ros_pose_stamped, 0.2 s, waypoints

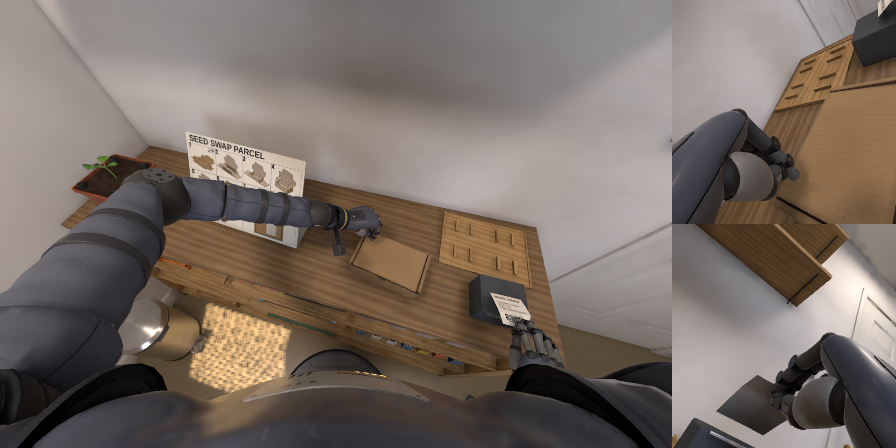R 238 -430 951, 94 -28 -19, 18 -6 98, 0, tips 15 45 123, 21 53 125, 6 54 125, -12 45 120, -28 51 110. L 496 -109 928, 7 -30 -95, -30 90 -31, 0, tips 13 -57 118, 21 -43 122, 4 -53 126, -13 -51 121, -28 -53 109. Base. Head 0 56. Camera 121 0 1548, 56 0 -83, 0 -100 0
right_pose: {position: {x: 0.2377, y: -0.4301, z: 0.9511}, orientation: {x: 0.619, y: 0.461, z: 0.383, w: 0.508}}
right_gripper: {position: 0.0000}
right_thumb: {thumb_x: 0.0152, thumb_y: 0.0448, thumb_z: 0.1232}
right_index: {index_x: 0.0211, index_y: 0.0535, index_z: 0.1249}
right_middle: {middle_x: 0.0057, middle_y: 0.0544, middle_z: 0.1251}
right_ring: {ring_x: -0.0120, ring_y: 0.0451, ring_z: 0.1198}
right_little: {little_x: -0.0279, little_y: 0.0514, little_z: 0.1096}
left_pose: {position: {x: 0.4956, y: -0.1090, z: 0.9279}, orientation: {x: -0.158, y: 0.975, z: -0.155, w: 0.009}}
left_gripper: {position: 0.0000}
left_thumb: {thumb_x: 0.0134, thumb_y: -0.0565, thumb_z: 0.1184}
left_index: {index_x: 0.0206, index_y: -0.0435, index_z: 0.1223}
left_middle: {middle_x: 0.0035, middle_y: -0.0526, middle_z: 0.1260}
left_ring: {ring_x: -0.0127, ring_y: -0.0508, ring_z: 0.1213}
left_little: {little_x: -0.0278, little_y: -0.0530, little_z: 0.1092}
base: {forward: 0.0000, left: 0.0000, turn_left: 0.000}
head: {pan: 0.001, tilt: 0.976}

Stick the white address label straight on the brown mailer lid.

right_pose: {position: {x: 0.2407, y: -0.4193, z: 0.9628}, orientation: {x: 0.622, y: 0.460, z: 0.378, w: 0.508}}
right_gripper: {position: 0.0003}
right_thumb: {thumb_x: 0.0206, thumb_y: 0.0793, thumb_z: 0.1023}
right_index: {index_x: 0.0193, index_y: 0.0326, index_z: 0.1142}
right_middle: {middle_x: 0.0052, middle_y: 0.0422, middle_z: 0.1189}
right_ring: {ring_x: -0.0123, ring_y: 0.0456, ring_z: 0.1198}
right_little: {little_x: -0.0279, little_y: 0.0513, little_z: 0.1096}
left_pose: {position: {x: 0.4959, y: -0.1091, z: 0.9278}, orientation: {x: -0.158, y: 0.975, z: -0.155, w: 0.009}}
left_thumb: {thumb_x: 0.0204, thumb_y: -0.0791, thumb_z: 0.1027}
left_index: {index_x: 0.0192, index_y: -0.0296, index_z: 0.1145}
left_middle: {middle_x: 0.0050, middle_y: -0.0393, middle_z: 0.1187}
left_ring: {ring_x: -0.0127, ring_y: -0.0509, ring_z: 0.1214}
left_little: {little_x: -0.0278, little_y: -0.0533, little_z: 0.1092}
base: {forward: 0.0000, left: -0.0001, turn_left: 0.000}
